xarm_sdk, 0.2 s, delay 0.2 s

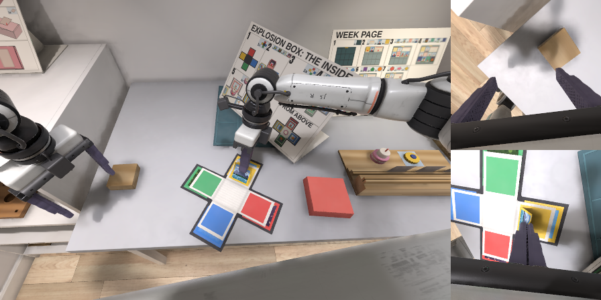R 437 -121 53, -17 13 -98, 77 -60 -21, 0. L 401 280 118, 0 0 -100, 79 -62 0, 114. Base. Head -10 54. Camera 142 -13 564, 58 -10 -81, -17 -98 0
right.set_servo_cartesian([436.5, -120.9, 53.4, -167.9, 0.2, 52.3])
right.set_gripper_position(2)
left.set_servo_cartesian([400.9, 280.4, 117.8, 180.0, -0.1, 51.9])
left.set_gripper_position(758)
base.move(0.0, 0.0, 0.0)
head.move(-9.9, 53.9)

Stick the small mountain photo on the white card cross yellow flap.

right.set_servo_cartesian([446.1, -128.4, 42.1, -168.3, 0.0, 52.3])
right.set_gripper_position(0)
left.set_servo_cartesian([400.9, 280.5, 117.8, 180.0, -0.1, 51.9])
head.move(-9.9, 53.8)
